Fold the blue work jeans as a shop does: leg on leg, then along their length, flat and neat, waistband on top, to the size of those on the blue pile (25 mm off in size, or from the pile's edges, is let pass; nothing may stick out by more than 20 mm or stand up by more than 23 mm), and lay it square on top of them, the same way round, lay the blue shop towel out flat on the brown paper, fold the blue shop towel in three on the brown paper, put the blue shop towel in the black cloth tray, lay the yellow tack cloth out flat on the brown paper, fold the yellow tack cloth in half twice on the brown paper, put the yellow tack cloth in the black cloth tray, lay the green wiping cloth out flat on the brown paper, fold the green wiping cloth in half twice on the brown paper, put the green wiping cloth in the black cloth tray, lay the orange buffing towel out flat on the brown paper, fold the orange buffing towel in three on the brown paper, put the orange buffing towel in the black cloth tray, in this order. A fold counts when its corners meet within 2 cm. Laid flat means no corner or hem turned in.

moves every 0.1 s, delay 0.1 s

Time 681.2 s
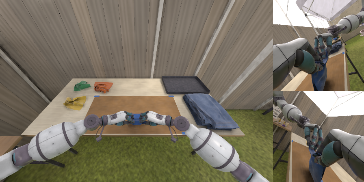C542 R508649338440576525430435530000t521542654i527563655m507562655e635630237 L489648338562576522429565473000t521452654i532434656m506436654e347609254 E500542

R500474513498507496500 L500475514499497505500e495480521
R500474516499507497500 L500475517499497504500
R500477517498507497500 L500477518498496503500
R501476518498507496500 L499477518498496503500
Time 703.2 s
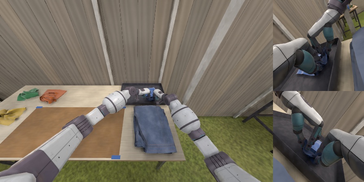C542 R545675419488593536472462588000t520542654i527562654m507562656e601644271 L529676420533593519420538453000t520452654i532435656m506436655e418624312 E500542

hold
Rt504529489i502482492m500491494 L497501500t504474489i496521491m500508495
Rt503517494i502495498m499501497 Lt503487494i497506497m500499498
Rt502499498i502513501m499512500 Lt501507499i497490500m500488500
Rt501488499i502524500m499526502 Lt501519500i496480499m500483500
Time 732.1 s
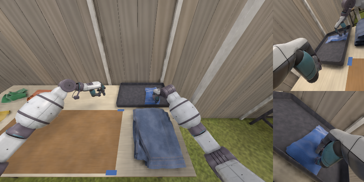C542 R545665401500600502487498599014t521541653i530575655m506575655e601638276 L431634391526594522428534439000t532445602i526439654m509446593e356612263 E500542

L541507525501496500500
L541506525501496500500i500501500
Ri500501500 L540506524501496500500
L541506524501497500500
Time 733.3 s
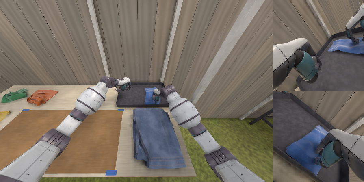C542 R544665401500600502487498599014t521541653i530575654m506575654e600638275 L483644422524594526438535430000t530446600i526440654m509446593e398625294 E500542

Rt500505499i500497499m500499500 L538516525501495500500
Rt500503500i500498499 L538516525502495500500
Rt500501500i500499500 L539515525502496500500
Rt500499500i500501500 L539515525501496500500
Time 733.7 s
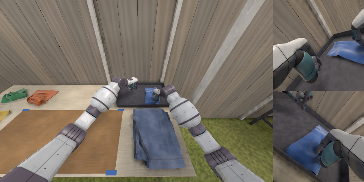C542 R544665401500600502487498599008t522545652i530571653m506574654e600638275 L499651432523593528443536426000t530446600i526440654m509446593e415626302 E500542

L538516525501495500500
Ri500501500 L538516525502495500500
R500502500t500498501i500501501 L538516524502496500500
L530512519501497501500
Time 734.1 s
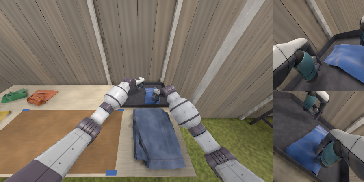C542 R544665401500600502487498599008t522545652i530572653m506574654e600638275 L516657443522593530447537423000t530446600i526440654m509446593e434623309 E500542

L514506509501498501500
L502502502
Ri500501500
hold
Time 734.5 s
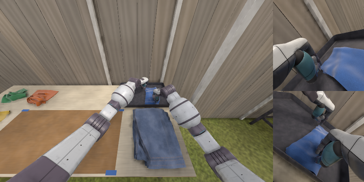C542 R544665401499600502487498599009t522544653i530572654m506574654e600638275 L524661448520593531449537422000t530446600i526440654m509446593e444620312 E500542

hold
L501501501
Rm500500501 L501501502
hold
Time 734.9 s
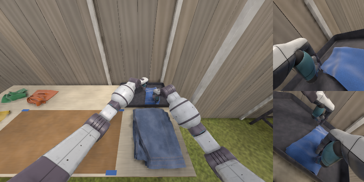C542 R544665401499600502487498599009t522544653i530572654m506574654e600638275 L524661448520593531449537422000t530446600i526440654m509446593e444620312 E500542

hold
hold
L501504501
L502507503
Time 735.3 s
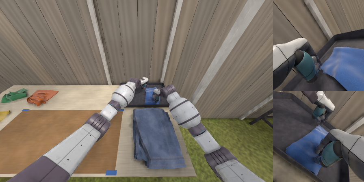C542 R544665401499600502487498599009t522544653i530572654m506574654e600638275 L524661449520593531449537422000t530446600i526440654m509446593e444620313 E500542

L503509503
L503508503
L502507502
L501504502
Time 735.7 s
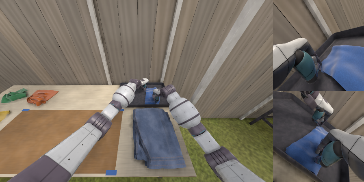C542 R544665401500600502487498599009t522544653i530572654m506574654e600638275 L525664450520593531449537422000t530446600i526440654m509446593e446619313 E500542

L500504501
L500504500
hold
hold
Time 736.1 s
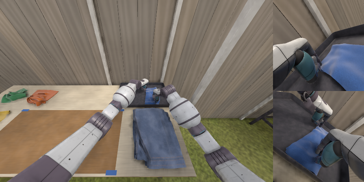C542 R544665401500600502487498599009t522544653i530572654m506574654e600638275 L525666450520593531449537422000t530446600i526440654m509446593e447619313 E500542

hold
L502501500
L504501500
L505501500
L504501501
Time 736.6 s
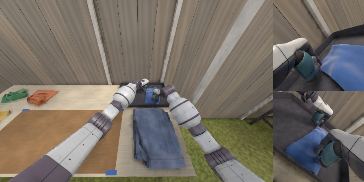C542 R544665401500600502487498599009t522544653i530572654m506574654e600638275 L526666450520593531449537422000t530446600i526440654m509446593e448619313 E500542

L504501501
L504501500
L505501500
L505501500
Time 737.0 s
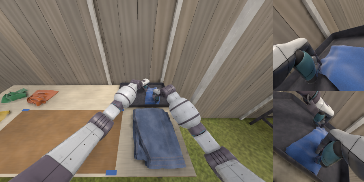C542 R544665401500600502487498599009t522544653i530572654m506574654e600638275 L528666450520593531449537422000t530446600i526440654m509446593e449619314 E500542

L503498500
L501496500
L500494500
L500493500
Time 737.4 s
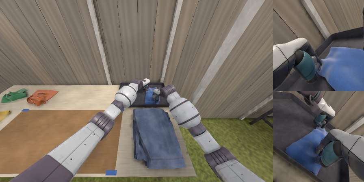C542 R544665401499600502487498599009t522544653i530572654m506574654e600638275 L529665449520593531449537422000t530446600i526440654m509446593e450619314 E500542

L497495497
L493497494
L489499493
L489498494
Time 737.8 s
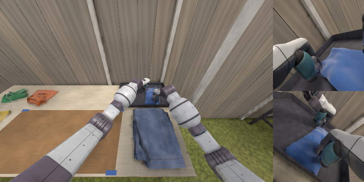C542 R544665401499600502487498599009t522544653i530572654m506574654e600638275 L528663448520593531449537422000t530446600i526440654m509446593e447620312 E500542

L490499494
L491498494
L495500496
hold
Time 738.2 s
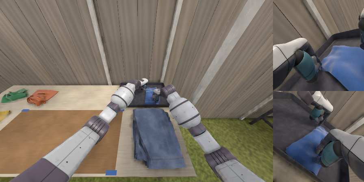C542 R544665401499600502487498599009t522544653i530572654m506574654e600638275 L523662445520593531449537422000t530446600i526440654m509446593e442623310 E500542

hold
hold
L496502501
L492504501
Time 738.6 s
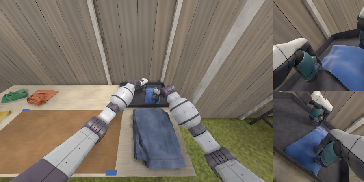C542 R544665401499600502487498599009t522544653i530572654m506574654e600638275 L523662445520593531449537422000t530446600i526440654m509446593e442624310 E500542

L491505500
L493505500
L497505501
L502505501
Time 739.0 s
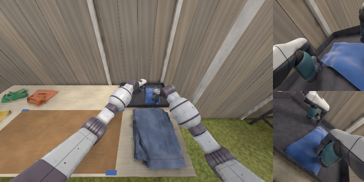C542 R544665401500600502487498599009t522544653i530572654m506574654e600638275 L519664445520593531449537422000t530446600i526440654m509446593e440624309 E500542

L505503500
L505501500
L505501500
L505501500
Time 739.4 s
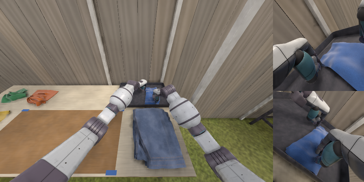C542 R544665401500600502487498599009t522544653i530572654m506574654e600638275 L521665445520593531449537422000t530446600i526440654m509446593e441624309 E500542

L503502500
L501503500
L500503500
L500503500
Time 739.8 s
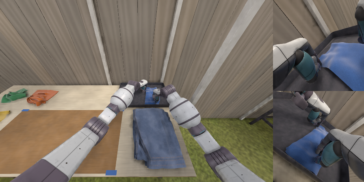C542 R544665401500600502487498599009t522544653i530572654m506574654e600638275 L522666445520593531449537422000t530446600i526440654m509446593e442624309 E500542

hold
hold
hold
L500502503
L500502505
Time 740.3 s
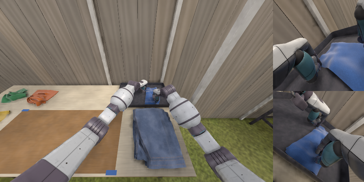C542 R544665401500600502487498599009t522544653i530572654m506574654e600638275 L522666445520593531449537422000t530446600i526440654m509446593e442624309 E500542

L500502506
L500502506
L500502506
L500502506
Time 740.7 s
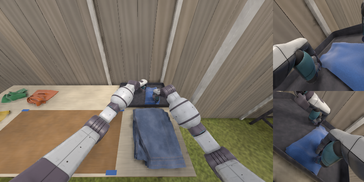C542 R544665401500600502487498599009t522544653i530573654m506574654e600638275 L522666447520593531449537422000t530446600i526441654m509446593e443622311 E500542

L499502506
L499502507
L499502507
L500502506
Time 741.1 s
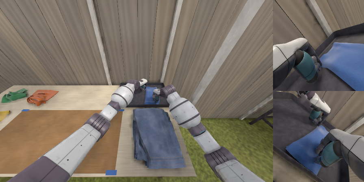C542 R544665401500600502487498599009t522544653i530573654m506574654e600638275 L522666450520593531449537422000t530446600i526441653m509446593e445620313 E500542

L500502506i500499500
L499502505
L499502504i500499500
hold
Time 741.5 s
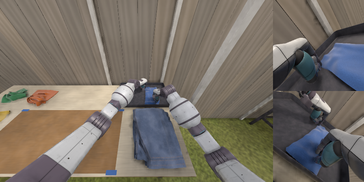C542 R544665401500600502487498599009t522544653i530573654m506574655e600638275 L522666452520593531449537422000t530446600i526441653m509446593e446618314 E500542

hold
hold
L500502503
L500502505
L500502506
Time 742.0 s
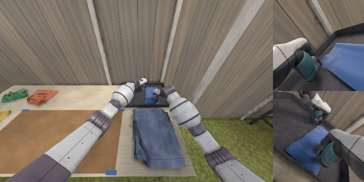C542 R544665401500600502487498599009t522544653i530573654m506574655e600638276 L522666453520593531449537422000t530446600i526441653m509446593e446617315 E500542

L499502506
L499502506i500500499
L500502506i500501499
Li500502499
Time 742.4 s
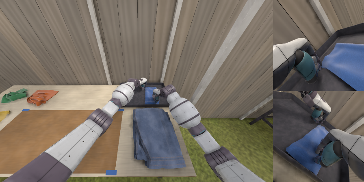C542 R544665401500600502487498599009t522544653i530573654m506574655e600638276 L522666455520593531449537422000t530446600i526442652m509446593e448615316 E500542

Li500503499
Li501504499
Li501505498
Li501505498
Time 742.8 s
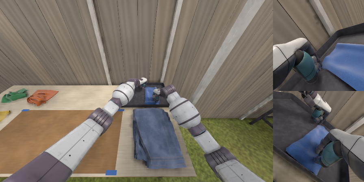C542 R544665401500600502487498599009t522544653i530573654m506574655e600638275 L522666455520593531449537422000t530446600i527446651m509446593e449614317 E500542

Li501505498
hold
Li500503499
Lt500499500
hold
L499501499
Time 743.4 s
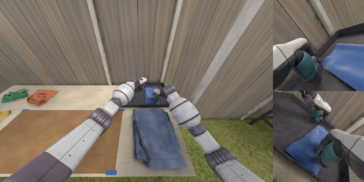C542 R544665401500600502487498599009t522544653i530573654m506574655e600638275 L522666455520593531449537422000t530446600i528450650m509446593e449614317 E500542

L499499498
L499498499i500502499
L498496499
L496492499i499494503
